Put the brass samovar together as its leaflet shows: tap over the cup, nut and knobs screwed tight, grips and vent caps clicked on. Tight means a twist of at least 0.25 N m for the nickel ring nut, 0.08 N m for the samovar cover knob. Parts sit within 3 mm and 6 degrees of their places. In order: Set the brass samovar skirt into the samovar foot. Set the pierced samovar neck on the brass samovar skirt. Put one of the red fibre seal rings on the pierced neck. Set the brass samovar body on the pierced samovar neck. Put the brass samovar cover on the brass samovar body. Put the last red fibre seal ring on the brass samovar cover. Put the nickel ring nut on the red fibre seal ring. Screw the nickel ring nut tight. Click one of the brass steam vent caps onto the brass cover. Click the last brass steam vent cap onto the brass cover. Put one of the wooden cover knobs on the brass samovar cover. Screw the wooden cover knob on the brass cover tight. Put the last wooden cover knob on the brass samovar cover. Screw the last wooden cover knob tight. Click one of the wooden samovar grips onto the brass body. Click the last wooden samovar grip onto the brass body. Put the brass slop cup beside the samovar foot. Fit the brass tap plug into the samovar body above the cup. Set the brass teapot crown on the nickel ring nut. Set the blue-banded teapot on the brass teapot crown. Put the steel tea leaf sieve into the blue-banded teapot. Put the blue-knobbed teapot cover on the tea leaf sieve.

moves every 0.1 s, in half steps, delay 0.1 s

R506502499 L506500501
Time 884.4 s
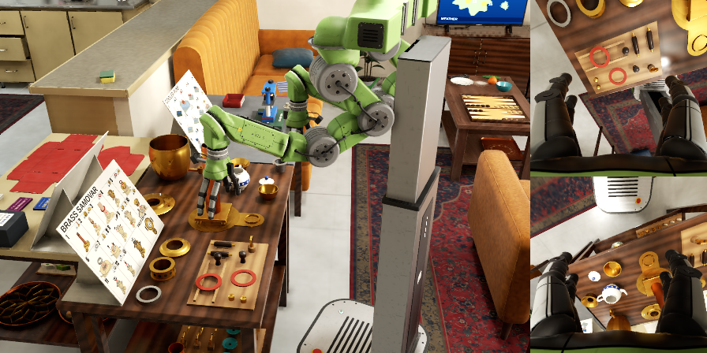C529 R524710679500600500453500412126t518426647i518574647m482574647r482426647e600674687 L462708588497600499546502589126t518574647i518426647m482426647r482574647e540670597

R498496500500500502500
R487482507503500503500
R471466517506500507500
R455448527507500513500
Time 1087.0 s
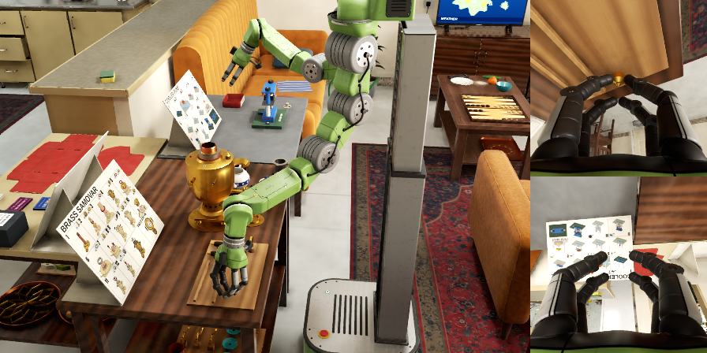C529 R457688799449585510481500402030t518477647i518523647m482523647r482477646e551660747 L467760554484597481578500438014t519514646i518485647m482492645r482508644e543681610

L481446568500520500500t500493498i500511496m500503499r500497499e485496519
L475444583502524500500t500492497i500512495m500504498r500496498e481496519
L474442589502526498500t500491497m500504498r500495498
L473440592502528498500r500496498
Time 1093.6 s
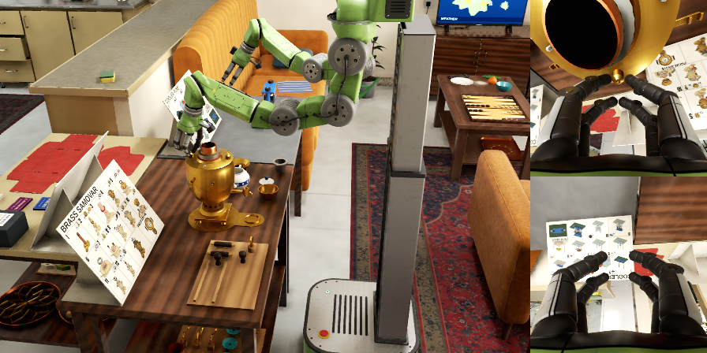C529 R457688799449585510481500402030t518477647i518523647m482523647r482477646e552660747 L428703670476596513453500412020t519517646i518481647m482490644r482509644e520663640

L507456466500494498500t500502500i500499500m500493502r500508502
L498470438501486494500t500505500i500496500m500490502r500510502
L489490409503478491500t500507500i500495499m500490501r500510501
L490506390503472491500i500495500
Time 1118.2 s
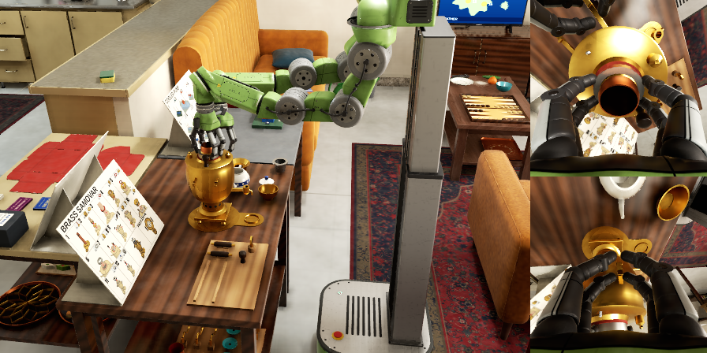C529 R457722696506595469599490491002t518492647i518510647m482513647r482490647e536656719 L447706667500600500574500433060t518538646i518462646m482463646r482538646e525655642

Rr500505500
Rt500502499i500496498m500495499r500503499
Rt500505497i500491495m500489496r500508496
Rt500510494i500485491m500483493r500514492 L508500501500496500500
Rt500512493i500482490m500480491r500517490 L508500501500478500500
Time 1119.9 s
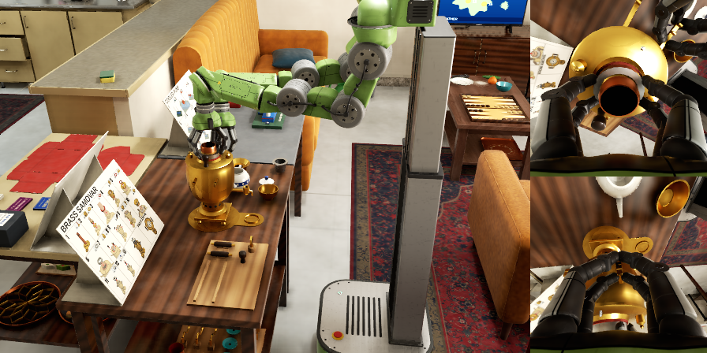C529 R458722695504595469599491485000t518495646i518506646m482511646r482493646e539658719 L447706667500600500590500544060t518538646i518463646m482463646r482538646e526648642

Re468506503
R512500500498502500500
R510500500498502500500
hold
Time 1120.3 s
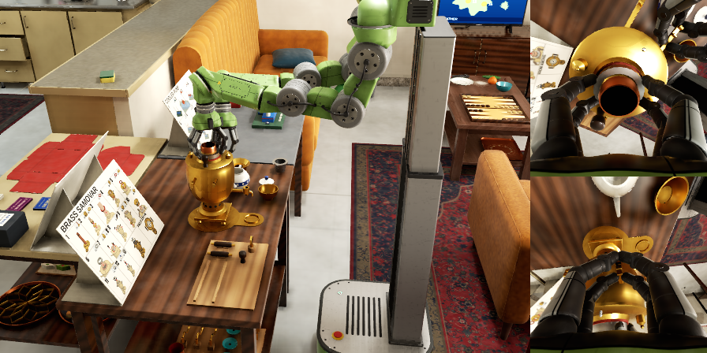C529 R459722695503595468598491483000t518495646i518506646m482511646r482493646e540660719 L447706667500600500590500544060t518538646i518463646m482463646r482538646e526648642

hold
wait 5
R510504500
R512508500
hold
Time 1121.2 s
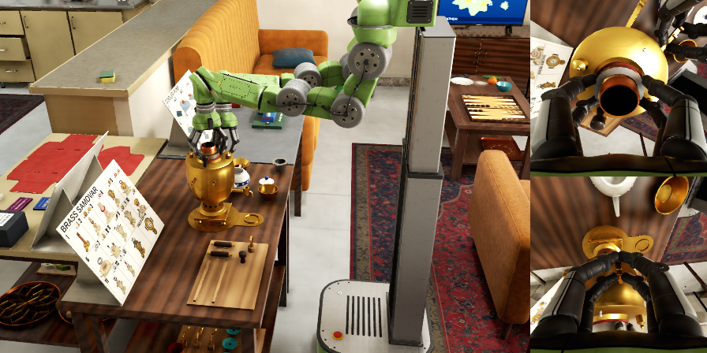C529 R459722695503595468598491482000t518495646i518506646m482511646r482493646e540660719 L447706667500600500590500544060t518538646i518463646m482463646r482538646e526648642

R511506502
hold
hold
R510506500 L506500501500508500500
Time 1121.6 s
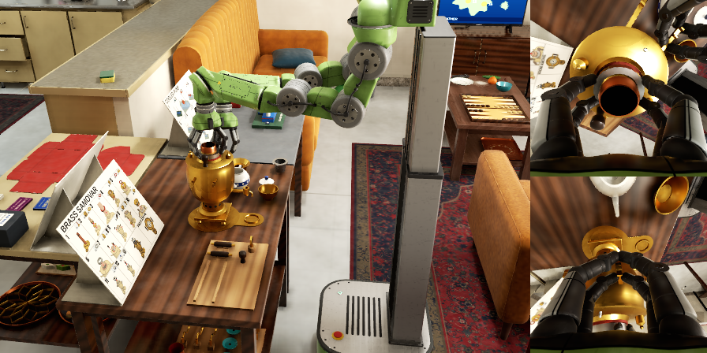C529 R459722695503595468598491482000t518495646i518506646m482511646r482492646e540660719 L447706667500600500590500544060t518538646i518463646m482463646r482538646e526648642

R512506500 L508500499500518500500
L508500499500526500500
L508500501500530500500
R510504500 L508500501500536502500
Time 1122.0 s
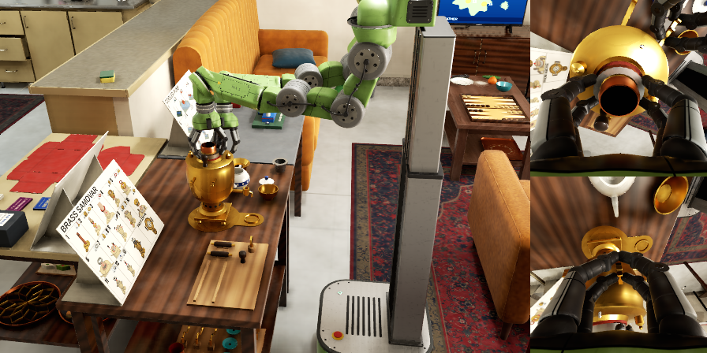C529 R460723695503595468598491482000t518495646i518506646m482511646r482493646e541661719 L447706667501600500596499528060t518538646i518463646m482463646r482538646e526649642

L508500501502542502500
L508500501502546500500
L508500501500548500500
L508500501500544500500
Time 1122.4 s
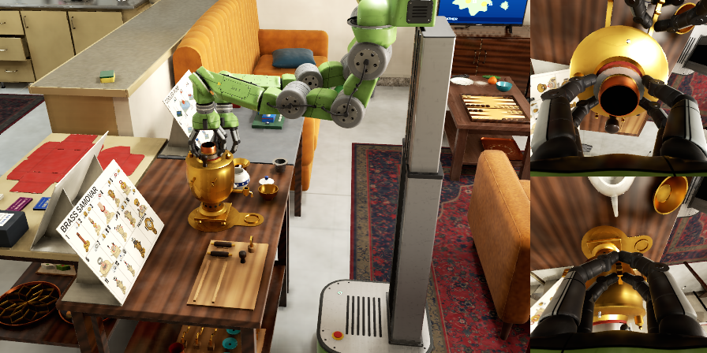C529 R460723695503595468598491482000t518495646i518506646m482511646r482492646e541661719 L447706667500600500600500495060t518538646i518463646m482463646r482538646e526650642

L508500501500536500500
L508500501500532500500
L508500501500528502500
L508500499500526502500
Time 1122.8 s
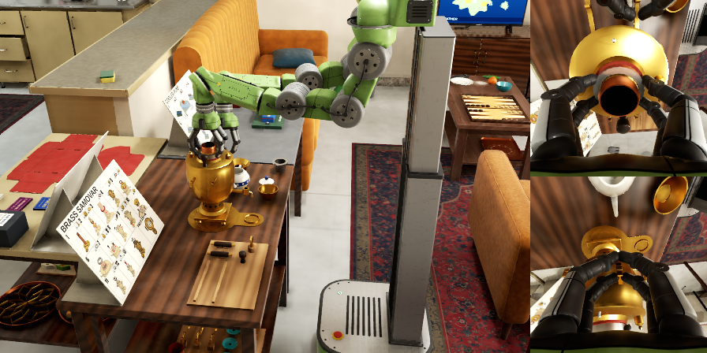C529 R460723695503595468598491482000t518495646i518506646m482511646r482492646e541661719 L447706667500600500595500470060t519538646i518463646m482463646r482538646e525652642

L508500499500526500500
L508500501500526500500
L510500500500526500500
L510500498500526500500
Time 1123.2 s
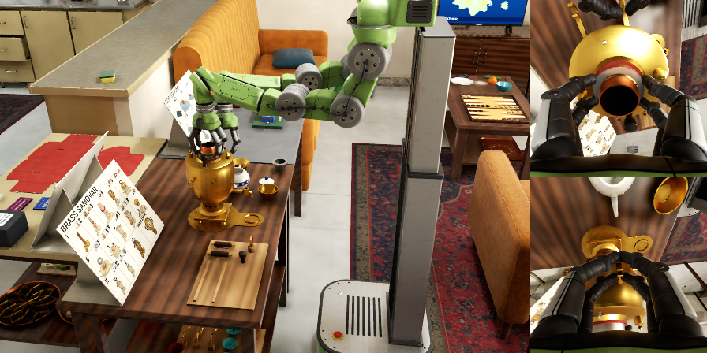C529 R460723695503595468598491482000t518495646i518506646m482511646r482493646e541661719 L447706667500600500588500452060t519538646i518462646m482463646r482538646e525652642

L508500499500528500500
L510500498500528500500
L510500498502526500500
L510500498502526500500
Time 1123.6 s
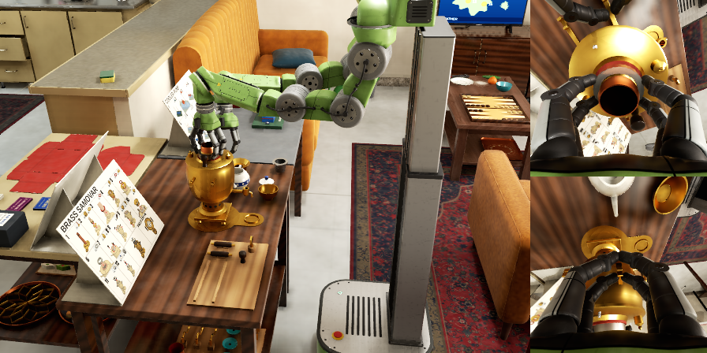C529 R460723695503595467598491482000t518495646i518506646m482511646r482493646e541661719 L447706667500600500577500436060t519538646i518462646m482463646r482538646e525653642

L510500500500528500500
L510500500500528500500
Re458484501 L510500500500526500500e461500511
L510500498500518500500e461498511
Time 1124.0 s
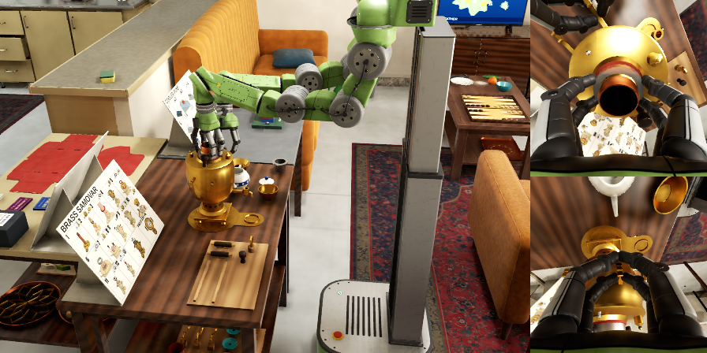C529 R460723695503595468598491482000t518495646i518506646m482511646r482493646e541661719 L447706667500600500563500422060t519538646i518462646m482463646r482538646e525655642

hold
hold
hold
L510500500500506500500
L510500500500508500500
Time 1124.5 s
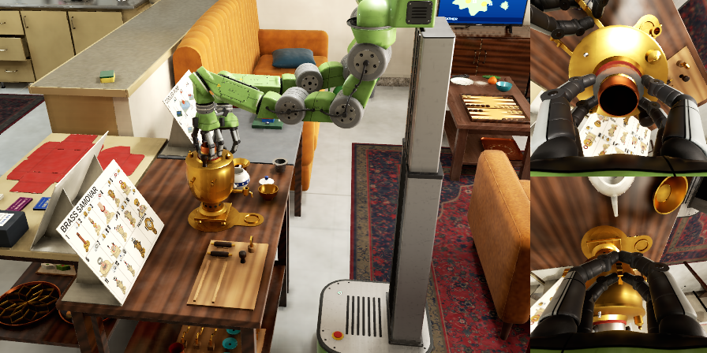C529 R460723695503595468598491482000t518495646i518506646m482511646r482493646e541660719 L447706667500600500560500420060t519537646i518462646m482463646r482537646e525655642

R506504501 L510500500500510500500
L510500500500512500500
Rm500482492 L510500500500512500500
L510500498502510500500
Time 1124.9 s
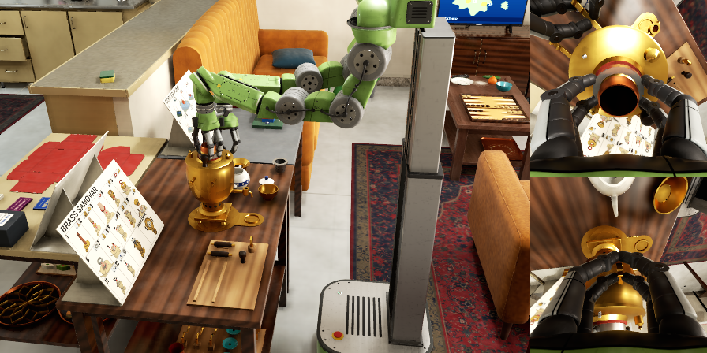C529 R460723695503595468598491482000t518495646i518506646m482511646r482493646e541660719 L447706667500600500556500417060t519537646i518462646m482463646r482538646e525655643

L510500498502510500500
L510500500500508500500
L510500500
Li501519497m501516497r501483496
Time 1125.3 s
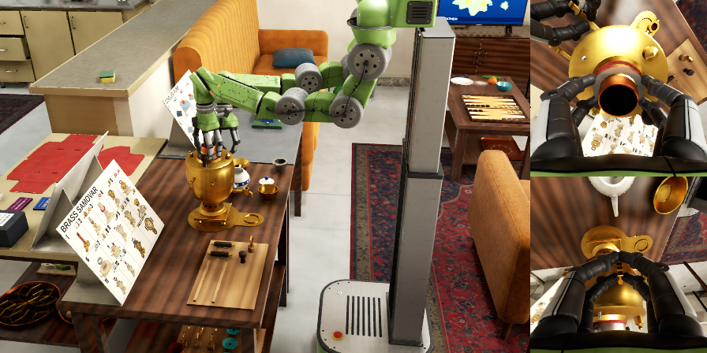C529 R460723695503595468598491482000t518495646i518506646m482511646r482493646e541660719 L447706667500600500553500415060t519537646i518461646m482463646r482537646e525655642

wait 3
Li501519497m501516497r501483497
hold
hold
L510498500t499494499i501510499m501508499r501491499
Ri500483492m500482492r500516492 L510496500t500499500i500501500m500500501r500499500
Rt500504497i500491495m500489495r500509495 L510492500500500500500t500501500i500499500m500499500r500501500
Rt500492500i500506499m500502499r500495499 L510486500500494500500t500502500i500499500m500499500r500501500
Rt500484501i500516501m500510501r500486501 L508482501500484500500t500502500i500499500m500499500r500501500
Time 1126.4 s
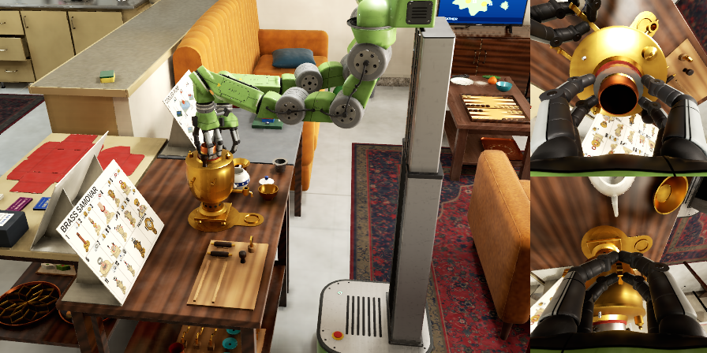C529 R460723695503595468598491482000t518493646i518506645m482512646r482492645e541660719 L447704667500600500555500416064t519539646i518459647m482461647r482539646e525654642

R507500503t500484501i500517501m500512501r500484501 L508478499500472500500i500499500m500499500
R505484507 L508476497500462500500i500500499r500501500
R506468513r500495500 L510472496500452500500i500501500
R508452523500504502500m500501500 L511470492500440500500t499500500
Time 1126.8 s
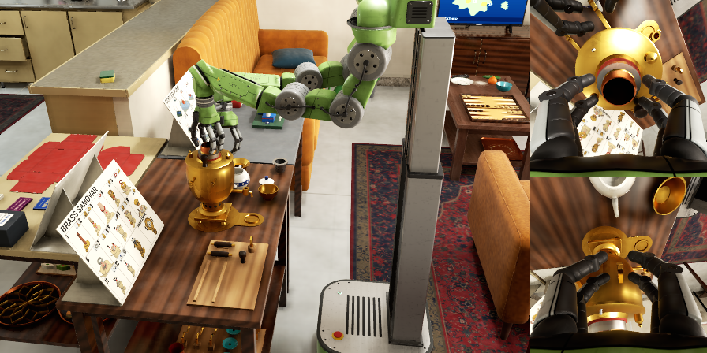C529 R459719697503595468598491482029t518477647i518522646m482523647r482477646e541659720 L447699667500600500576500434065t519540646i518459646m482460647r482540646e525650642

R510446537500510502500 L512472488500428500500
R514458560501522504500 L512476486500418500500
R515472587499536506500 L511478482500412500500t500497500i500503500m500503499r500497500
R516480605497548507500 L511484478500410500500t500492500i500508500m500508499r500492500e465472500
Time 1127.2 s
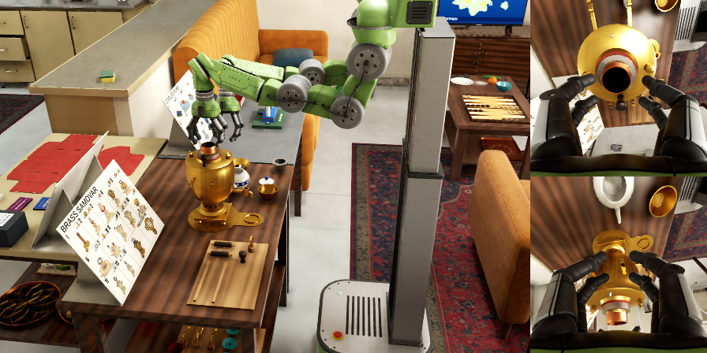C529 R460709709494594468594495466030t518477647i518523646m482523647r482477646e546659725 L447693664500600500599500489063t518539646i518460646m482461647r482540646e526643641

R517480615497554509500 L510494476500408500500t500488500i500512500m500512500r500488500e465488498
R518482619499554508500 L510498476500408500500t500488500i500512500m500512500r500488500e465494498
R518482619499554508500 L510502472500408500500t500498500i500504500m500504500r500496500e467494497
R517482615497556509500e480498526 L510502472500410500500t500494499i500511498m500510498r500489498e465500498
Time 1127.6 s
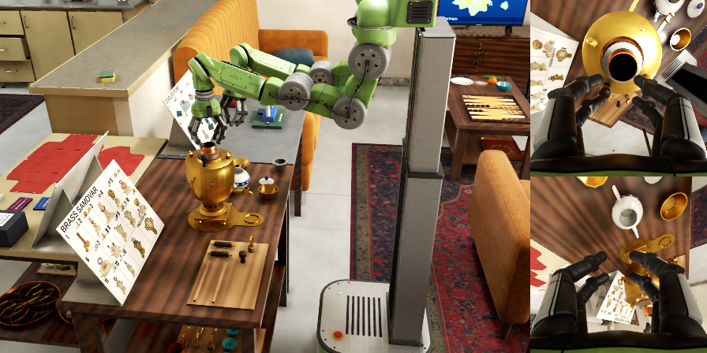C529 R461704735475593472573499431030t518477647i518523646m482523647r482477646e555663733 L448693659500600500583500555039t518527646i518472647m482473646r482528646e528642638

R517482615497556509500e492504538 L510502472500410500500t500500501i500501500m500500501r500499500e465500498
R518480617500556510500 L510504472500412500500t500495499i500506499m500506499r500494499
R516480617500556510500 L510504476498418500500t500500501i500498501m500499501r500502501
R515480615500556510500 L511502480498430500500
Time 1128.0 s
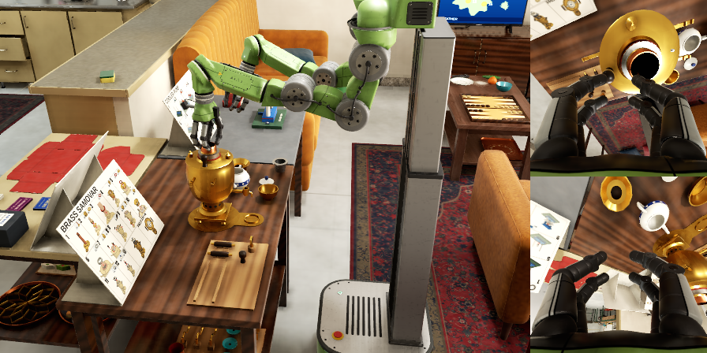C529 R463699762459590484538501407030t518477647i518523646m482523647r482477646e561665738 L449693653500600500532500595031t518524646i518477646m482477646r482523646e529641636

R515482613499554508500 L510504484500446500500
R516482609499552508500 L510504486500464500500i500499500
R515482599499548508500 L509502492500478500500
R512486581499540508500 L507502495500490500500
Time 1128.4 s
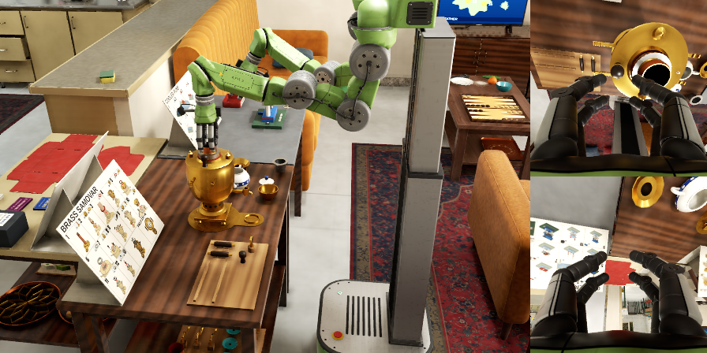C529 R464695786451587501499500400030t518477647i518523646m482523647r482477646e561666744 L449693651501600500502500600035t518525647i518475647m482475647r482525647e530639635

R509490563501532506500
R509492543501522504500
R508496525500514502500
R508498509
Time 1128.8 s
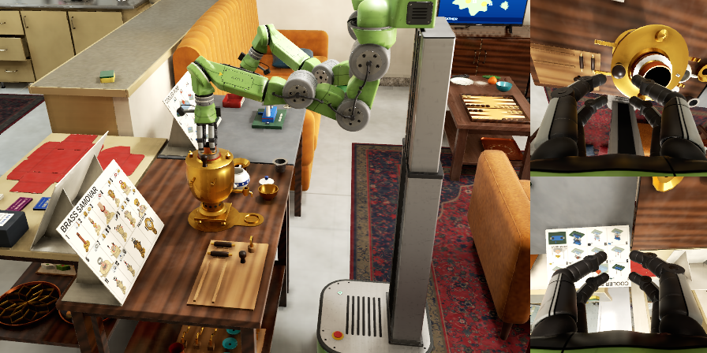C529 R465693798449585509482499402030t518477647i518523646m482523647r482477646e561666747 L449693651501600500501500600035t518525647i518475646m482475647r482525647e530639635

hold
hold
hold
R504502497
hold
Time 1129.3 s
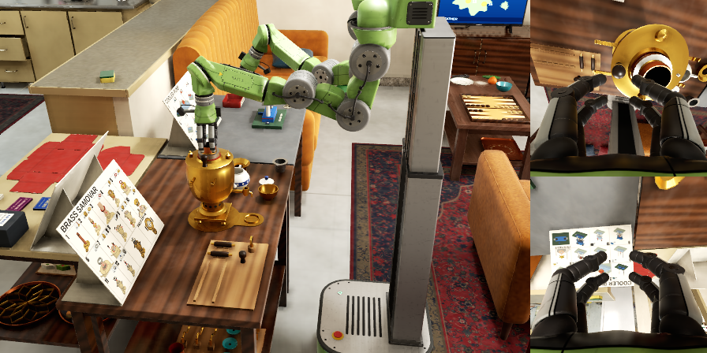C529 R465693798449585510481500402030t518477647i518523646m482523647r482477646e561666747 L449693651501600500501500600035t518525647i518475646m482475647r482525647e530639635

L508498497
hold
hold
hold
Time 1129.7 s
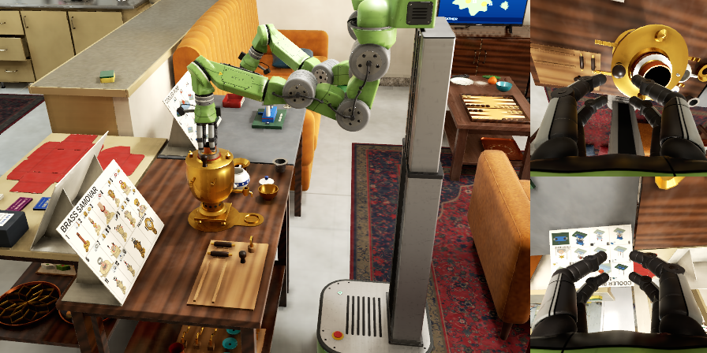C529 R465693798449585510481500402030t518477647i518523646m482523647r482477646e560666747 L449693651501600500501500600035t518525647i518475646m482475647r482525647e530639635

L506500497
Le457518507
L508502499
Le457536507
hold
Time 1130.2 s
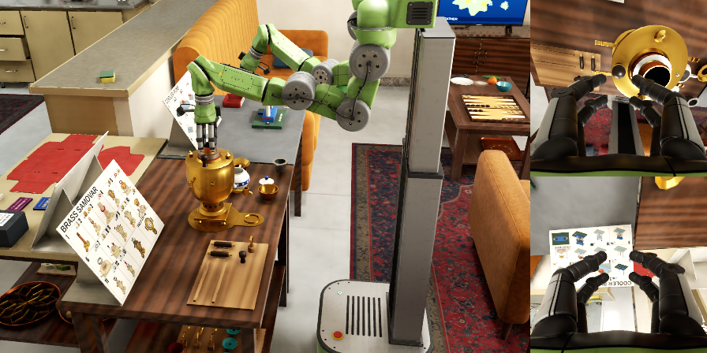C529 R465693798449585510481500402030t518477647i518523646m482523647r482477646e560666747 L449692651500600500501500600035t518525647i518475646m482475647r482525647e529641635

hold
hold
L510518496t500498499i500502500m500502500r500498500
L510532496t500495499i500505499m500505499r500495499
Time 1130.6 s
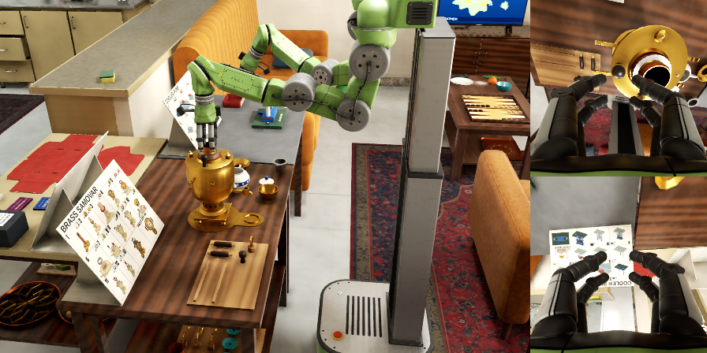C529 R465693798449585510481500402030t518477647i518523646m482523647r482477646e560666747 L449694651501600500501500600034t518525647i518475646m482476647r482525647e529642635

L508540497t500498500i500502500m500501500r500498500
L508536497t500497499i500503499m500504499r500496499
L508530499t500494499i500508498m500509498r500491498
L508520499t500496500i500504500m500504500r500496500
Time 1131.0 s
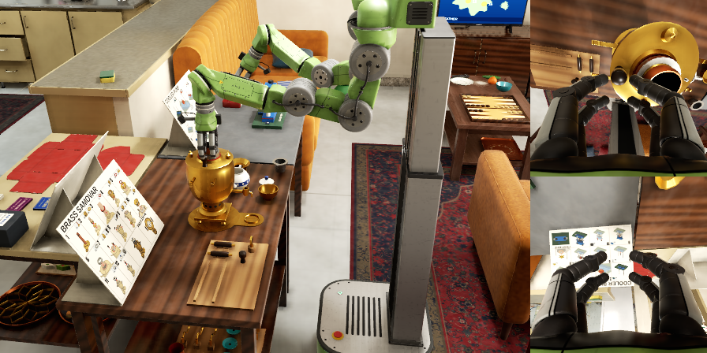C529 R465693798449585510481500402030t518477647i518523646m482523647r482477646e560666747 L449701651501600500501500600024t518520646i518480645m482481646r482519646e530646635

L508512497t500497501i500502501m500503501r500497501
L510508496t500502500i500497501m500502501r500498501
Lt500499500i500500501m500499500r500501500
L508504499t500495498i500506498m500504498r500496498
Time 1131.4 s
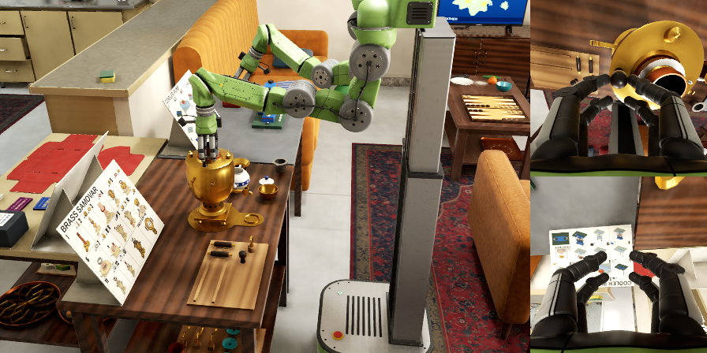C529 R465693798449585510481500402030t518477647i518523646m482523647r482477646e560666747 L449702651501600500501500600024t518519646i518480646m482484646r482516646e530647635

Lt500491497i500511496m500509496r500491496
Lt500490497i500514495m500512496r500488496
Lt500491497m500509497
Lt500490497i500515495m500506498r500494498
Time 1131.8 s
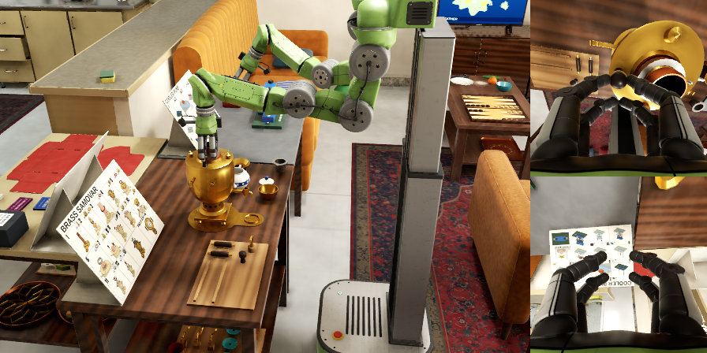C529 R465693798449585510481500402030t518477647i518523646m482523647r482477646e560666747 L449702651501600500501500600019t518517646i518482646m482493643r482507643e530647635

L507502495500506502500
L506502489500546502500
L505502483500590500500
L501502482500608500500
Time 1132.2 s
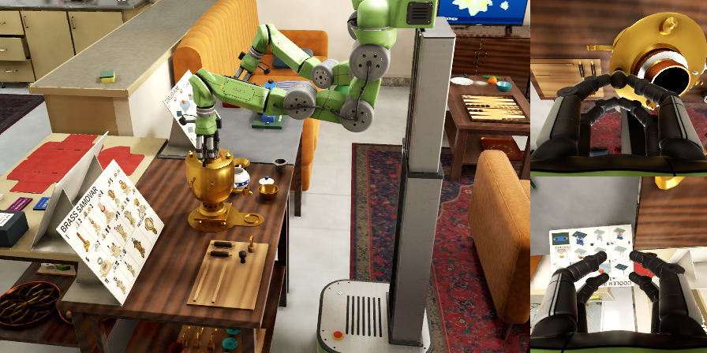C529 R465693798449585510481500402030t518477647i518523646m482523647r482477646e560666747 L449702650500600500535500594019t518517646i518482646m482494643r482507643e530649634

L497502482500612500500
L495502485500612500500
L492502489500612500500
L490502491498612500500
